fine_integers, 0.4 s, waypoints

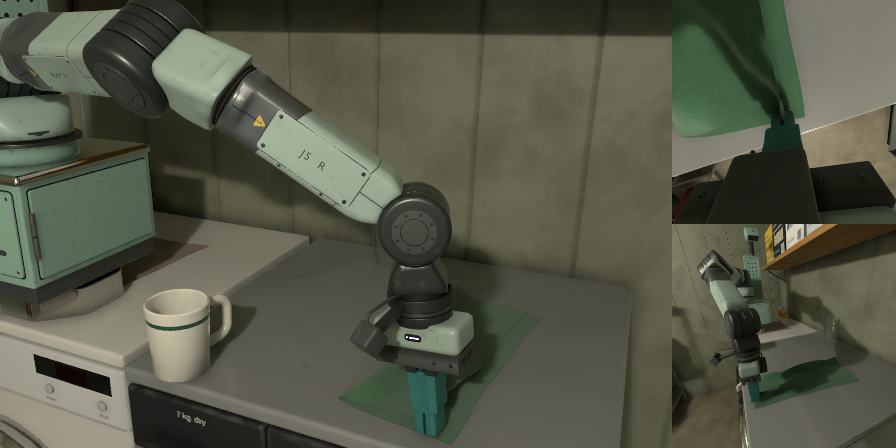R 658 -95 20, 12 -1 -99, 99 -11 12, 2. Camera 820 -673 440, -41 86 -31, 90 43 0
65809,-9469,2021,22741,20286,1232,198

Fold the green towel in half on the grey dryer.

65848,-10244,1929,22740,20280,1231,1298
